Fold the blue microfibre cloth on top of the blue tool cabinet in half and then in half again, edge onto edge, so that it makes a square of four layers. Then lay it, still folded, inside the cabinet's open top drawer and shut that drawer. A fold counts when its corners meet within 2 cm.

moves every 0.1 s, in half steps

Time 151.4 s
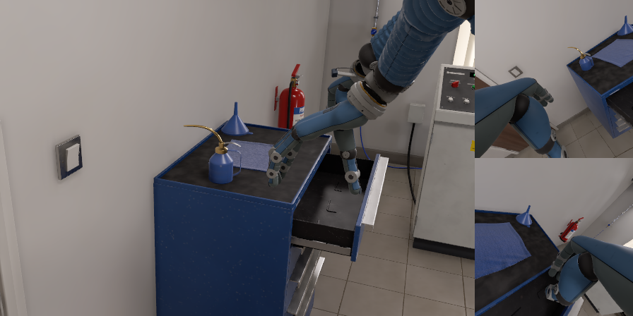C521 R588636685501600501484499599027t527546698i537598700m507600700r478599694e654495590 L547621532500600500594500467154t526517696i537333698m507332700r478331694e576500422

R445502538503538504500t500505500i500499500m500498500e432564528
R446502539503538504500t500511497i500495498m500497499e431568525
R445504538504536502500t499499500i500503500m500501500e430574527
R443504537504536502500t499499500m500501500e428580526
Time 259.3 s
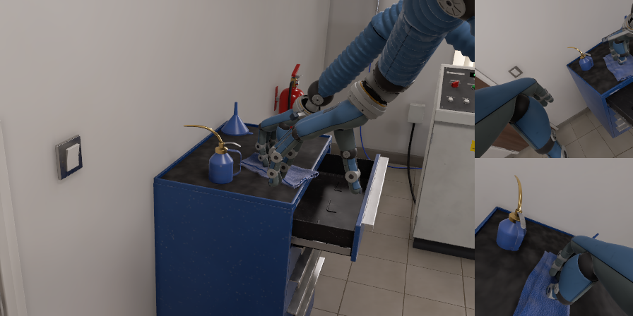C521 R532663658498600502431497573022t526551698i536599700m508598700r478599694e618521582 L548621532500600500594500467154t526517696i537333698m507332700r478331694e576500422

Rt500505500i501495500m499495500r500495500
R504504497t500505500i501495500m499495500r500495500
Rt501505500i500495500m500495500r500495500
R504504497t501505500i500495500m500495500r500495500
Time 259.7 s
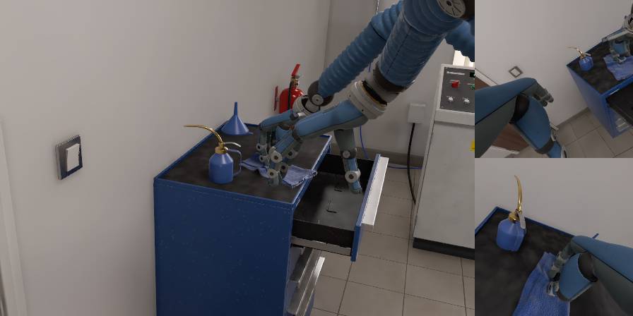C521 R532663658498600502431497573011t526556698i537593700m507592700r478593694e618521582 L548621532500600500594500467154t526517696i537333698m507332700r478331694e576500422

Rt500505500i500495500m500495500r500495500
Rt500505500i500495500m500495500r500495500
Rt500506500i500494500m500495500r500495500
Rt500506500i500494500m500495500r500495500
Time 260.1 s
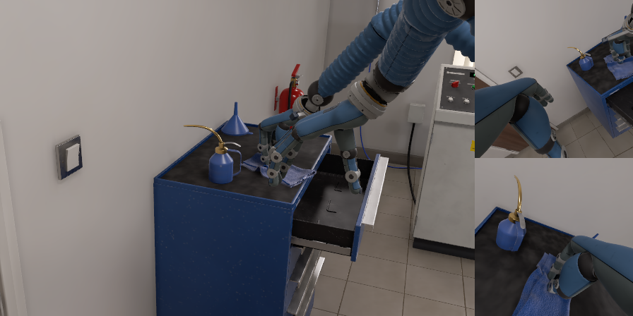C521 R532663658498600502431497573002t526560699i537588700m507587700r478586694e618521582 L548621532500600500594500467154t526517696i537333698m507332700r478331694e576500422

Rt500502499i500493499m500494499r500495500
Ri500492499m500494500r500495500
Rt502516495i499491497m501496498
R504506495t503529491i499486494m501494496
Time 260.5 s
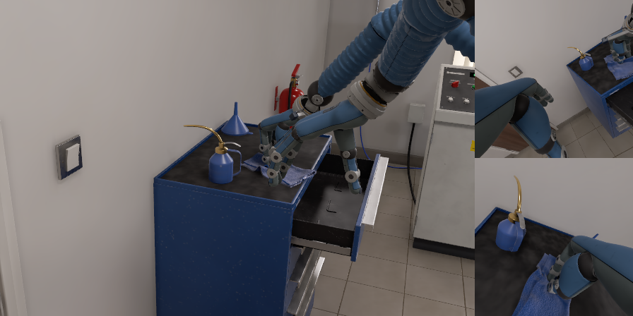C521 R532663658498600502431496573000t526560699i537585701m507583700r478581694e618521582 L548621532500600500594500467154t526517696i537333698m507332700r478331694e576500422

Rt505539486i499481491m501492495
hold
Rt504535486
hold
R501504498
hold
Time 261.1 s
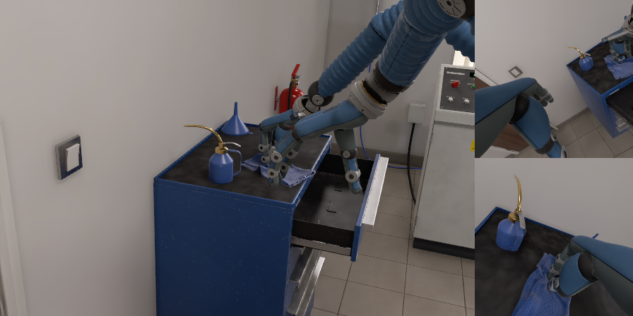C521 R532663658498600503431497573000t527563698i538586701m507584700r478581694e618521582 L548621532500600500594500467154t526517696i537333698m507332700r478331694e576500422

hold
R501504498
hold
R501504498
